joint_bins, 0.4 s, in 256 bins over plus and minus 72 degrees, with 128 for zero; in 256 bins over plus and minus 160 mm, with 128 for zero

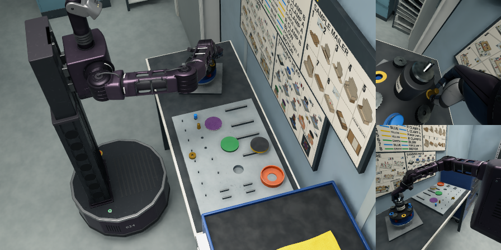R joints 92 19 -106 82 -97 37 -162, 567 62 126, 1 4 -100, 63 78 3, 8, tips 13 25 104, 12 55 105, 5 37 63, -8 34 55, -18 33 50. Torso joints 590. Base. Camera 131 -1399 1577, 12 61 -78, 96 -28 -7

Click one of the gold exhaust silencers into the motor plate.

128 128 128 128 128 128 128 3 128 131 128 129 124 128 128 128 128 128 128 128 128 128 128 128 128 128 128
